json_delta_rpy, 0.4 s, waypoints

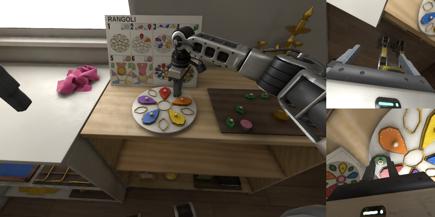R 551 -154 34, 0 0 -100, -81 59 0, 32. L 282 219 264, 0 0 -100, 0 -100 0, 110. Base. Head -10 46. Camera 119 -14 384, 68 -12 -72, -17 -98 0

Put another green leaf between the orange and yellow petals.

{"right": {"position": {"x": -2.8, "y": -1.8, "z": 19.6}, "rotation": {"roll": 0.0, "pitch": 0.0, "yaw": 0.1}}, "left": {"position": {"x": 0.1, "y": 0.0, "z": -0.2}}, "base": {"forward": -0.2, "left": 0.0, "turn_left": 0.0}, "head": {"pan": 0.1, "tilt": 0.0}}
